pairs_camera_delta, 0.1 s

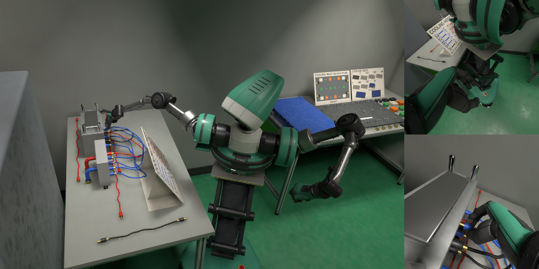R -618 -52 1971, -39 79 48, -30 -60 74, 13, tips 14 33 124, 24 60 126, 6 61 125, -10 43 56, -22 42 51. L 445 281 1343, 20 60 77, 87 26 -43, 29, tips 15 -25 124, 24 -69 125, 7 -68 125, -10 -40 66, -21 -39 60. Base. Camera 2093, 8 -82 -56

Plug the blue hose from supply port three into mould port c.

R: position x=-6 y=+2 z=-3 rotation rx=-0.2 ry=+2.2 rz=+1.5 grip=-13 thumb thumb_x=+2 thumb_y=+18 thumb_z=-7 index index_x=-1 index_y=-10 index_z=-4 middle middle_x=+0 middle_y=-9 middle_z=-4 ring ring_x=+0 ring_y=+0 ring_z=+0 little little_x=+1 little_y=-1 little_z=+1 | L: position x=+0 y=+0 z=+0 grip=+1 thumb thumb_x=+0 thumb_y=+0 thumb_z=+0 index index_x=+0 index_y=+0 index_z=+0 middle middle_x=+0 middle_y=-1 middle_z=+0 ring ring_x=+0 ring_y=+0 ring_z=+0 little little_x=+0 little_y=-1 little_z=-1 | base forward=+0 left=+0 turn_left=+0.0
